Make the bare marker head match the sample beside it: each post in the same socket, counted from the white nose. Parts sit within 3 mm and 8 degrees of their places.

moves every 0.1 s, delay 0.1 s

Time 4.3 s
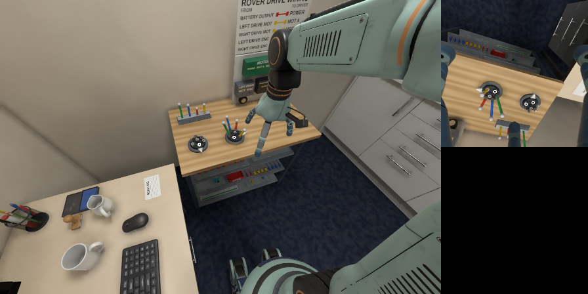C552 R535595340500600500400500491142t500418647i571541647m429541647e548507258

hold
B503500501
B512499505
B524499510
B536499515
B546498520
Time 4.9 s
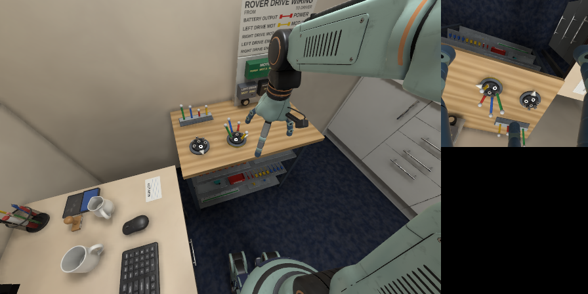C552 R535594340500600501400500491142t500418647i571541647m429541647e548507260

B554498523
B560498526
B564498527
B564498527
B563498527
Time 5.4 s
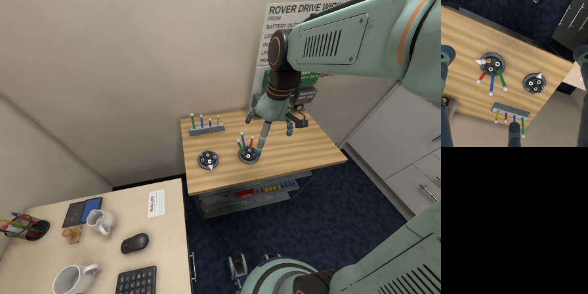C552 R535595340500600500400500491142t500418647i571541647m429541647e548507254

B560498526
B555498524
B548498520
B538499516
B526499512
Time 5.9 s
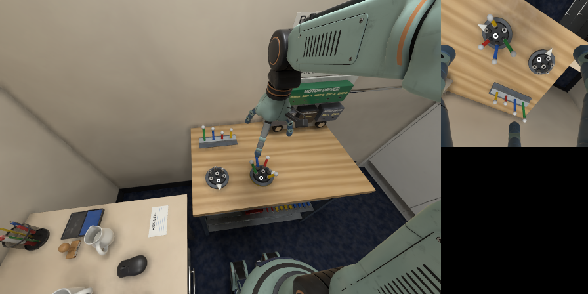C552 R535595339500600500400500491142t500418647i571541647m429541647e548507255

B515499507
hold
hold
hold
hold
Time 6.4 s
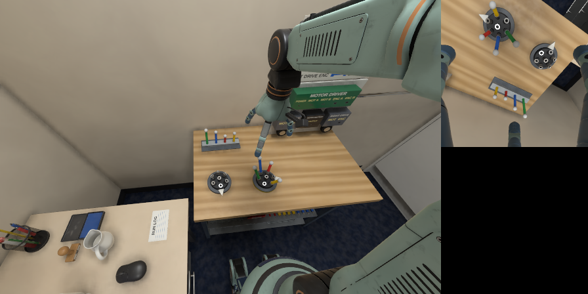C552 R535595340500600500400500491142t500418647i571541647m429541647e548507259

hold
hold
hold
R495499506t500503500i497498500m503498500
R489499515t500512500i490494500m510494500
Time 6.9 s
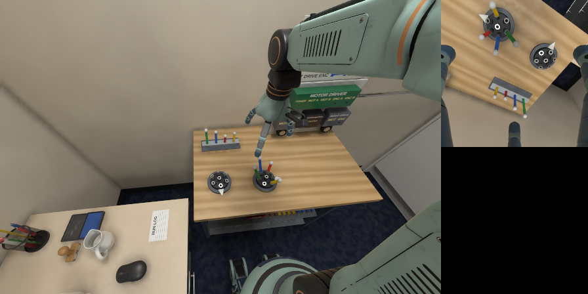C552 R535595340500600500400500491142t500418647i571541647m429541647e548507258

R482507525i490494500m510494500
R476516533500501500500t500510499i491495499m509495499
R473522537t500506500i491495500m509495500
R472525538501502500500t500505500i490495500m510495500
R472527537501503501500t500505500i490494500m510494500
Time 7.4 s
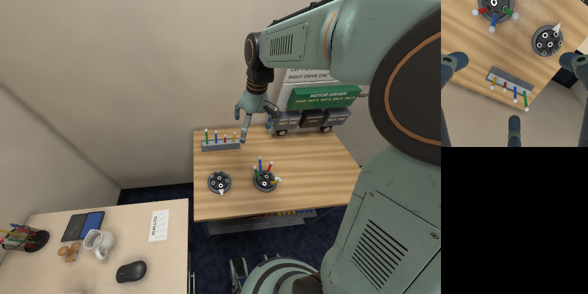C552 R523601356501600499400501492114t500434647i556532647m445532647e544512274

R473528537501503501500t500507500i490494500m510494500
R473529538t500508500i490494500m510494500
R473530537501502500500t500508500i490494500m510494500
R473531535501503501500t500508500i490494500m510494500
R473532536501503501500t500509500i490494500m510494500
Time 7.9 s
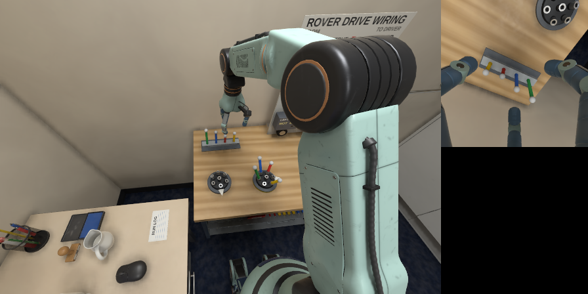C552 R509617376501600499400501496083t500445647i540523647m460523647e534526296

R474533535t500509500i489494500m511494500
R475534534501502500500t500511500i489494500m511494500
R479532529t500512500i490495500m510494500
R483530524t500512500i495497500m505497500
R489523516501500501500t500512500i497498500m503498500
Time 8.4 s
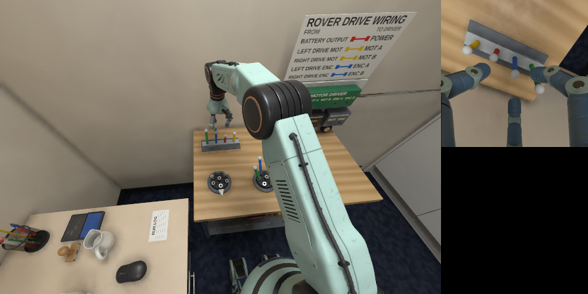C552 R496634394501600499400501500048t500461647i525515647m475514647e525550314

R494516509t500503499i496497498m504498498
R498508503t500510497i485491494m515491494
Rt500503499i497498499m503498499
Rt500511497i490494496m510494496
Rt500500502i508505503m492505503
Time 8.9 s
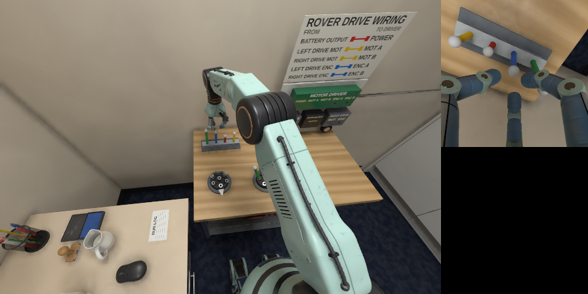C552 R494640397500600500400500500026t500473645i516509644m484509644e523559318

R500501500t500499502
R500509501m492505503
R500518502
R500523502
R500525500t500505500i496498500m504498500
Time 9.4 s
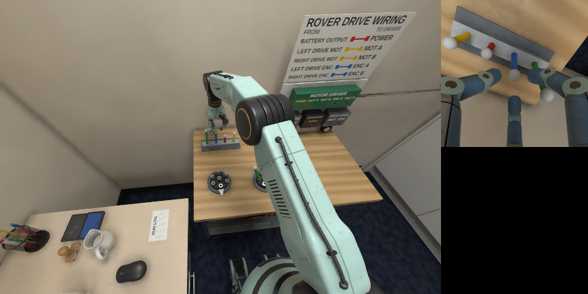C552 R494645398500600500400500500036t500473647i523513646m478513646e522560319

R500523499
R500519500t500505500i496497500m504498500
R500511500t500505500i496497500m504497500
Rt500505500i496498500m504497500
R500500500t500502499i498499499m502499499
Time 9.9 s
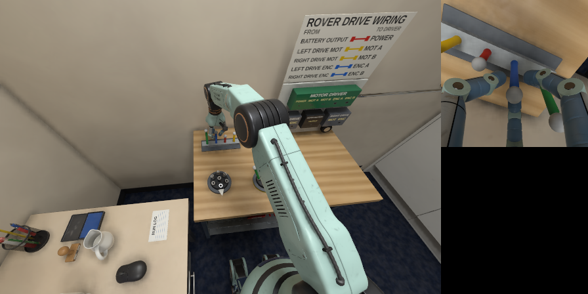C552 R494655398500600500400500500025t500480647i518510647m482511647e522565321

Rt500505498i493496497m506496497
Rt500505500i496498500m504498500
Rt500503501i498499501m502499501
Rt500503501i499499502m501499502
Ri497498501m503498501
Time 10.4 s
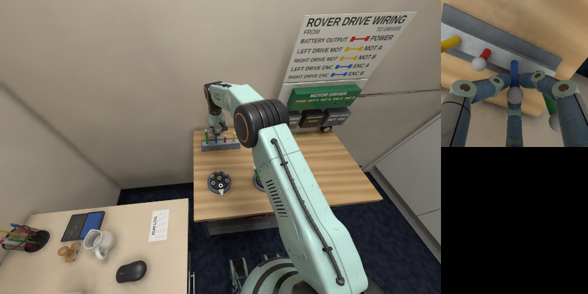C552 R494655398500600500400500500013t500486647i513508646m487507646e522565321

Rt500504499i495497498m505497498
R500499500t500508496i490494494m510494494
R500496500t500510495i488493493m512494493
R500493500t500508496i490495494m510495494
R500491500
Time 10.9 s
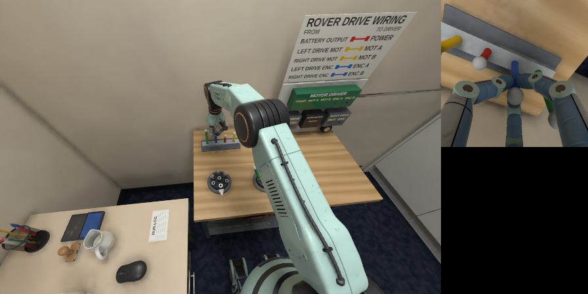C552 R494654398500600500400500500007t500489646i511506646m490506646e522565321

R500490500
R500490500
R500492500
R500496500t500508496i489494494m511494494
hold
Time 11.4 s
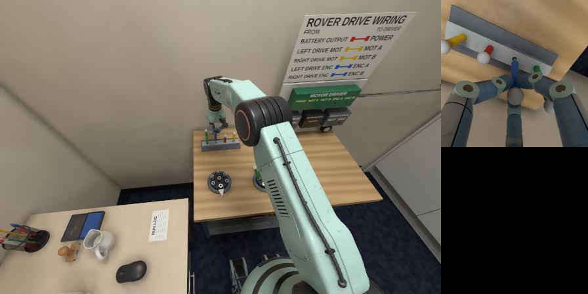C552 R494649398500600500400500500007t500489646i511506646m490506646e522562320

hold
R502494495
R505489489
R510487479498500502500
R515489470496500504500
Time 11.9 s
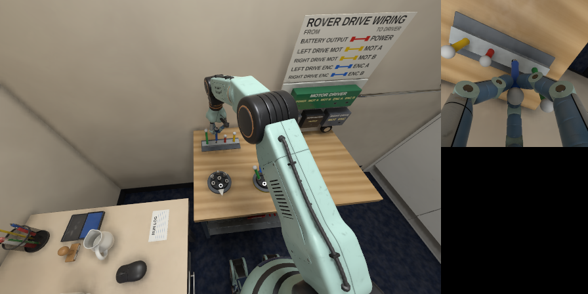C552 R495646394500600500400500500007t500489646i511506646m490506646e523558318

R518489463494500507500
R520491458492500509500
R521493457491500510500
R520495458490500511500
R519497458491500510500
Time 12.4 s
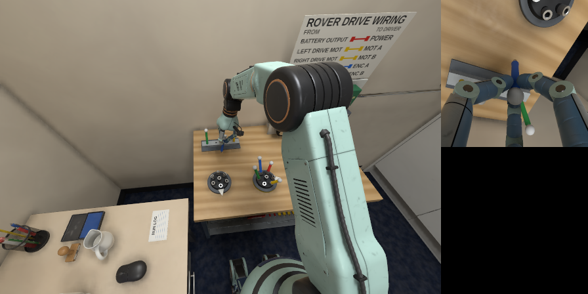C552 R504641373484598488401484501007t500489646i511506646m490506646e533539308

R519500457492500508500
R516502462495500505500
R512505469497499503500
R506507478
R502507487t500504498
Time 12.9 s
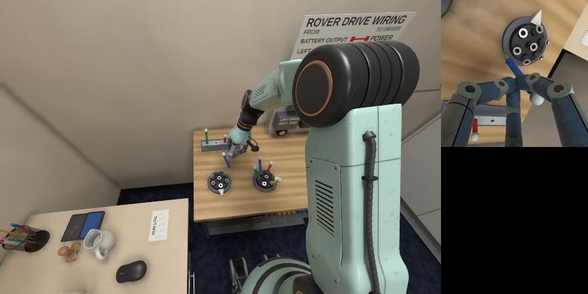C552 R512643353473594479404473502000t500494644i507504644m493503644e540529301

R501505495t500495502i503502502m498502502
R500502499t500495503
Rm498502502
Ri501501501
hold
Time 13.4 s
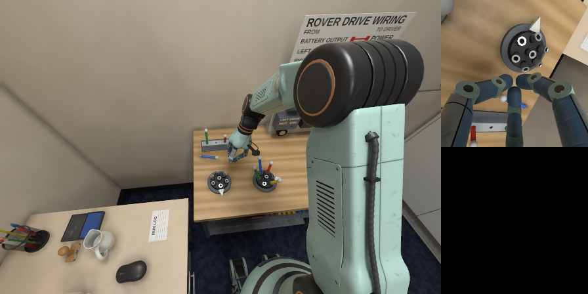C552 R512644350474594479404473502005t500489646i509505646m491505646e540528300

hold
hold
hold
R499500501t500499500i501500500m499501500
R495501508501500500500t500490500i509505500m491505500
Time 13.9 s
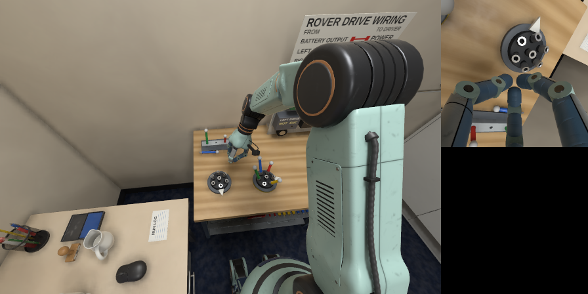C552 R512644350474594479404473502006t500489647i510506646m491505647e540528300

R490502516503500498500m491505500
R485505526506500495500
R480508532510500493500
R479510533514500491500i501501500
R479512531515499489500
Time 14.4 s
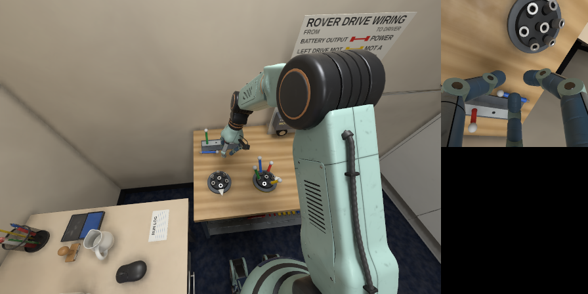C552 R505647363482598489402482499026t500479647i519510646m482510647e536533303

R479516530515499489500
R480520531514500491500
R482526529510500494500
R486529524506500496500
R492525515
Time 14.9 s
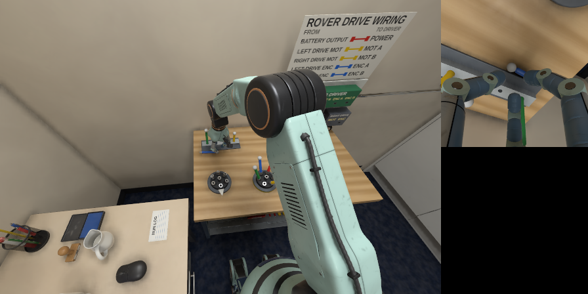C552 R496658380498599510400498496027t500479647i519511646m481511647e525542309

R497517507
R500508502
hold
R500500500
hold
R500502500
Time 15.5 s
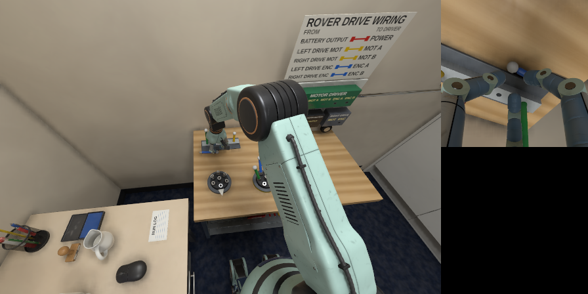C552 R494664383499599512400499496027t500479647i519511646m481511647e522549313

R501507500503499501500
R502513499506498501500
R502518499506498500500
R501519501505498500500
R500516502
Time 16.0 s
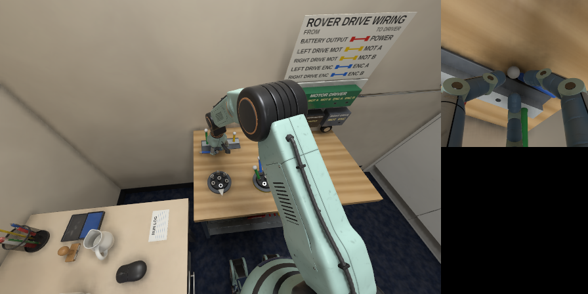C552 R495669383498598518400499494027t500479647i519511646m481511647e522549313

R500512501
R500507501
hold
hold
Rt500505500i496498500m504498500
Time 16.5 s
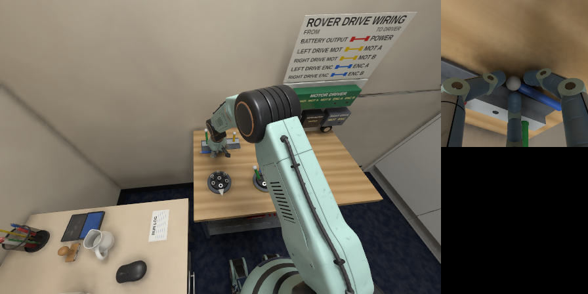C552 R495674384498598521400499493026t500479647i519511646m482511647e521553315

hold
Rt500506500i496498500m504497500
Rt500501500i499499500m501499500
Rt500504498i495497498m505497498
Rt500508496i491494495m509495495
R500500499t500509496i489493494m511494494
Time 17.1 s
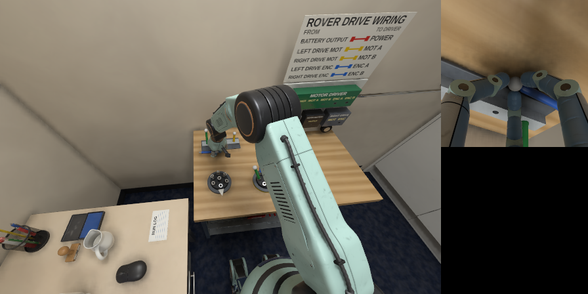C552 R495674384498598521400499493015t500485646i514508646m486508646e521553314

R501498495i490494495
R501496490
R502496485
R502497481
R502500479
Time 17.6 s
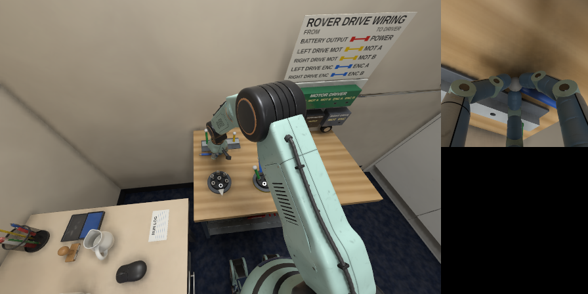C552 R496673379498598521400499493013t500487646i513507646m487507646e522549313

R502501479
R502503484
R501503490t500505498i493496497m507496497
Rt500502499i497499499m502499499
R500501499t500499500i501500500m499501500
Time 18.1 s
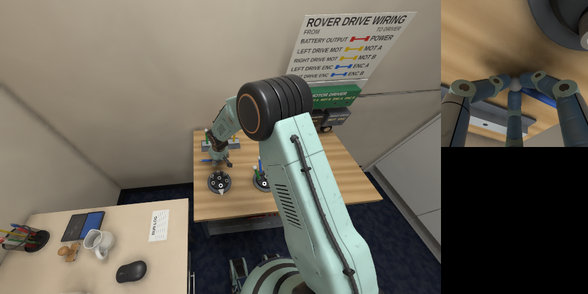C552 R496674370498598521400499493013t500486646i513508646m487508646e521545310

Rt500497500i503501500m497502500
Rt500495500i504502500m496502500
Rt500493500i506503500m494503500
Ri504503500m496502500
hold
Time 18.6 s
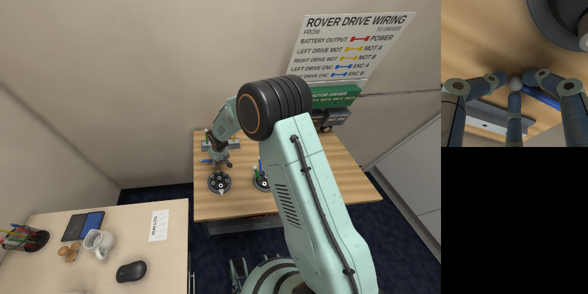C552 R496674370498598521400499493025t500480646i518510646m482510646e521545310

R500499500t500496501i502502501m497502501
R500494500499500500500
R500489500497501500500t500498500i502501500
R500487502492502499500
R500488503488503499500
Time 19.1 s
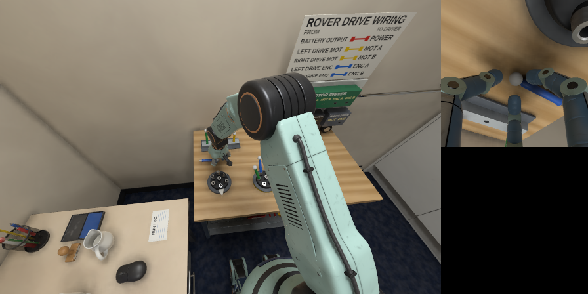C552 R496672370498598519400499494033t500475647i521512647m479512647e522544309

R499489503487503499500
R499490502490502499500
R500495501495501499500
R500498501498501500500
hold
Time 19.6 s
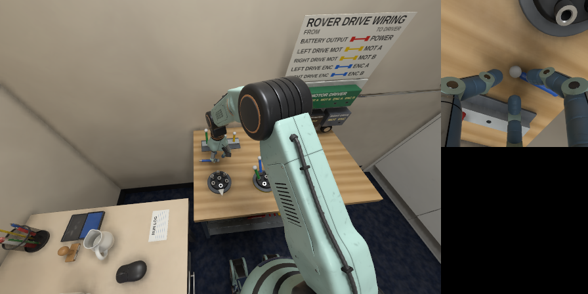C552 R496667370500600501400500498034t500475646i522513646m478513647e522546311

hold
Rt500499500
Rt500492503i507504503m493504503
Rt500473506i523513505m477513505
Rt500456503i537521503m462522502
Rt500457498i540523498m459523497
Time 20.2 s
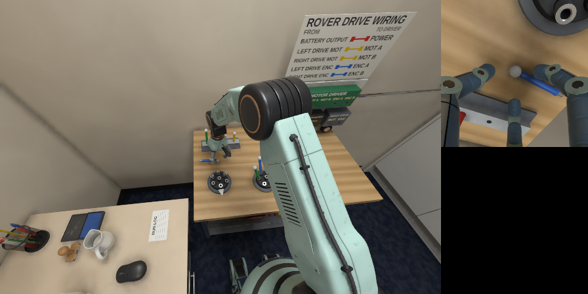C552 R496666371500600500400500498053t500464650i530517650m470517650e523547311

Rt500470495i529516495m471516495
Rt500485496
Rm495503498
Rt500498499
Rt500505499i495498499m505498499
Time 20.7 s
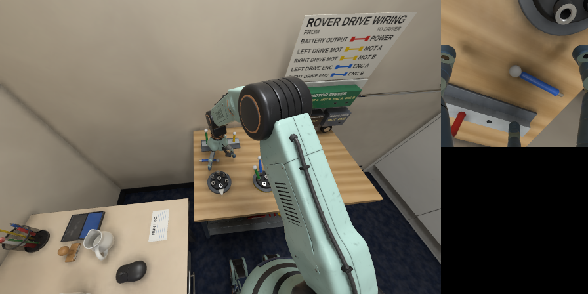C552 R496666371500600500400500498142t500418647i571540647m429540647e523547311

Rt500513500i490495500m510495500
Ri490495500m510495500
Rt500509500i491495500m509495500
Rt500506499i491495499m509495499
Rt500505499i491495499m509495499
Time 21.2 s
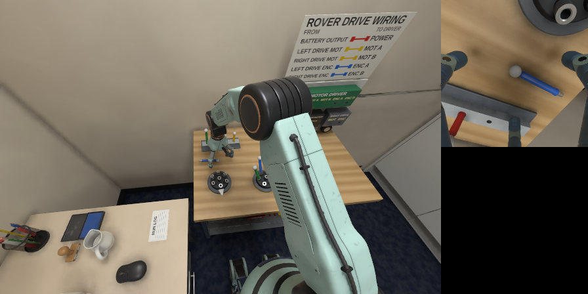C552 R496666371500600500400500498121t500431647i559534647m441535647e523547311

Rt500505500i490494500m509494500
Rt500507500i489494500m511494500
Rt500508500i489494500m511494500
Rt500508500i490494498m510494499
Rt500508500i490494494m510494494
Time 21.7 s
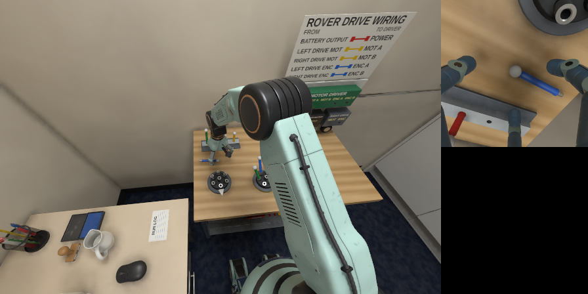C552 R496666371500600500400500498087t500443647i542525646m458525646e523547311

Rt500508500i490494490m510494490
Rt500508500i489493489m511493488
Rt500512495i490494492m510494492
Rt500512491i491495496m510494496
Rt500512489i498499499m503499499
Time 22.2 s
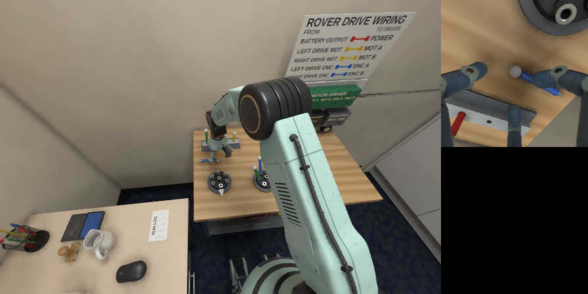C552 R496666371500600500400500498051t500458644i526515634m474515634e523547311

Rt500512490i496498499m504498499
Rt500509495
Rt500507498
Rt500501501
Rt500495502i496498498m504497498
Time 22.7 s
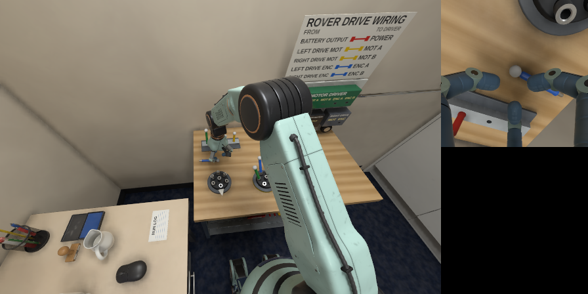C552 R496666371500600500400500498034t500474633i521512632m479512633e523547311

Rt500502499i500500501m500499500
Ri501500501m499500501
Rm498501501
hold
Rt500501500
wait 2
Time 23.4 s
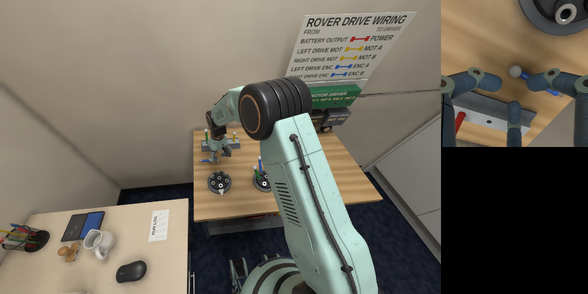C552 R496666371500600500400500498032t500476632i521512633m479512633e523547311

R500507500
R500514500
R499517499
R499517500
R499517500500500499500
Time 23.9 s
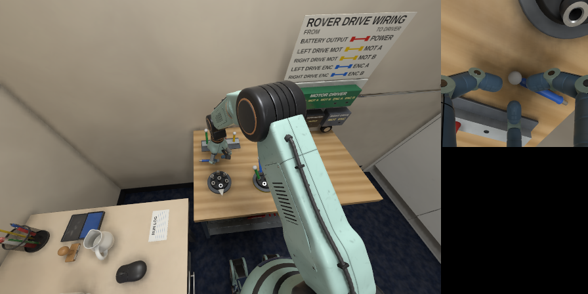C552 R496672371500600500400500498032t500476632i521512633m479512633e522550313

R500517499
R499514499500500500500
R500510500
R500505500
hold
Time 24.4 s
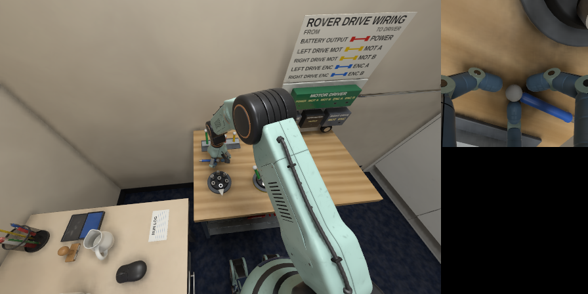C552 R496679370500600500400500498032t500476632i521512633m479512633e520555315

R500501500
hold
Ri500501500m500501500
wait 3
R500501500
hold
Ri501501501m500501501
hold
Rt500499501
hold
hold
Rt500505500i496498500m504498500
hold
Rm504497500
Rt500503500i496498500m504497500
Rt500503500i496498500m504497500
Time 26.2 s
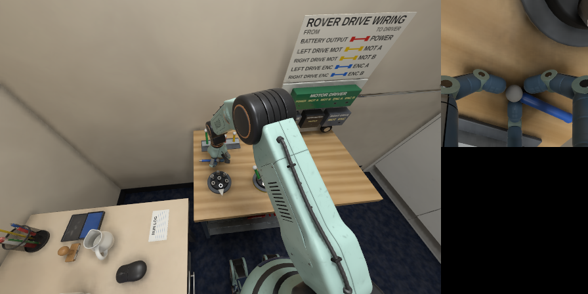C552 R496679371500600500400500498024t500480632i518510632m483511632e520555316

Rt500503500i496498500m504498500
Rt500503500i496497500m504498500
Rt500499500i500499500m501500500
hold
Rm500500499
hold
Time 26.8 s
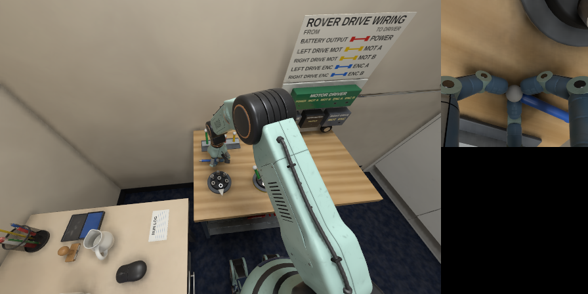C552 R496679371500600500400500498016t500483633i514508633m487508633e520555316

hold
R499495500
R498490500
R496485500
R495482500
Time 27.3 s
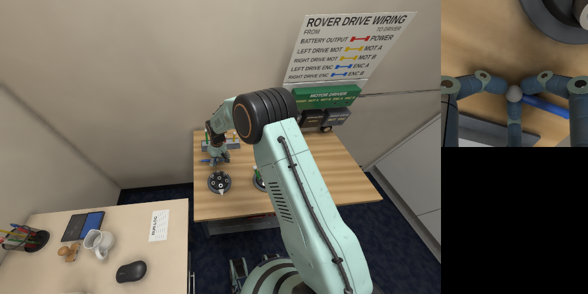C552 R495677370500600500400500498017t500482632i515508632m486508632e520554315

R493481500
R491482500
R489482500t500501500i499500500
R488484500
R486485500
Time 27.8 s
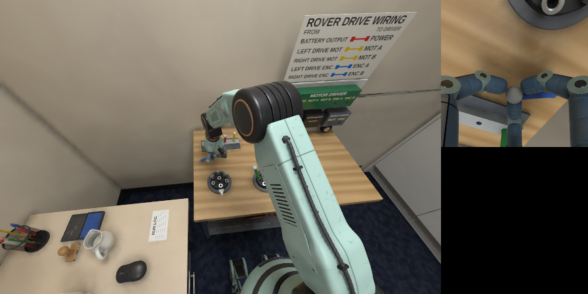C552 R491668370500600500400500498017t500482632i515508632m486508632e520549311

R485486500m501500500
R484487500
R484489500
R485492500
R487494500500500501500
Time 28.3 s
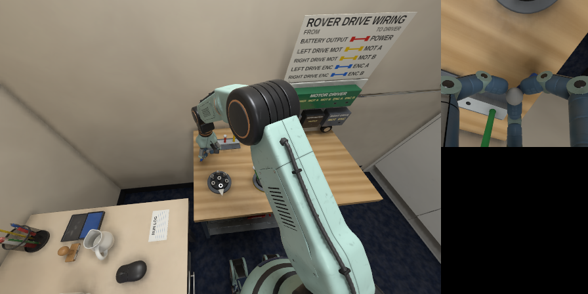C552 R483660370501600500400501499016t500483632i514508633m487508632e517547309

R493497500
Rt500504500i496498500m503498500
Rt500505500
Rt500499500i499500500m500499500
Rt500500499i499499498m501499498
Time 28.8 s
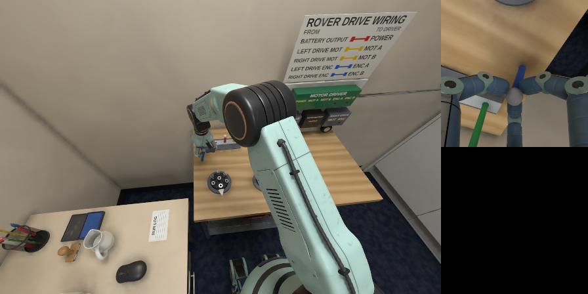C552 R479659370500600500400500499013t500485633i513507633m488507633e515547309

R499500500t500502498i496497496m504498497
Rt500506497i493496495m507496495
Rt500506497i492496495m508496495
Rt500505497i493496496m507496496
R500497500
